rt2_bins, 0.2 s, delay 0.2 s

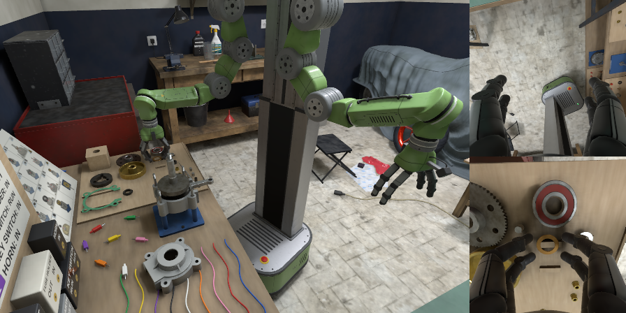R 423 -291 31, -1 0 -100, -94 34 1, 44, tips 18 -30 146, 18 30 146, -18 30 146, -18 -29 146. L 114 573 157, 0 0 -100, 85 -53 0, 126, tips 18 74 147, 18 -74 147, -18 -74 147, -18 74 147. Base. Camera 864 680 645, -58 -62 -52, -73 69 -1

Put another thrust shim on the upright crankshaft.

0 128 128 128 128 128 128 168 128 129 128 128 127 128 128 128 128 128 129 128 128 128 128 128 128 128 0 128 128 128 128 128 128 128 128 128 128 128 128 128 128 128
